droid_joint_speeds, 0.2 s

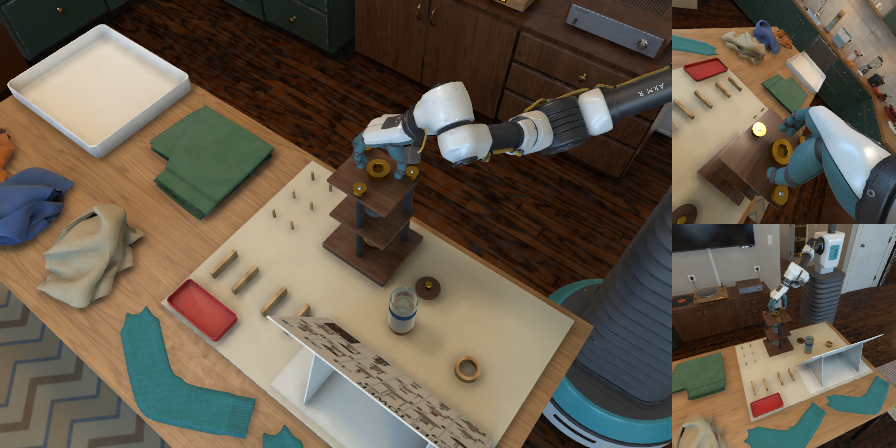R joints 45 42 71 -1 -99 52, 476 -642 319, 0 -2 -100, 21 -98 2, 61, tips 15 9 124, 24 85 125, 6 85 126, -10 41 64, -22 40 58. Torso joints 417. Base. Camera 1088 -231 1199, -42 -37 -83, -62 78 -3

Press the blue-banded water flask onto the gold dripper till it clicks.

[0.12, -0.41, 0.07, -0.24, 0.11, -0.24, 0.31, 0.001, -0.012, 0.000, 0.000, 0.010, 0.000, 0.000, 0.014, -0.003, 0.000, 0.000, 0.000, 0.000, 0.000, 0.000, 0.000, 0.000, 0.000, 0.00]
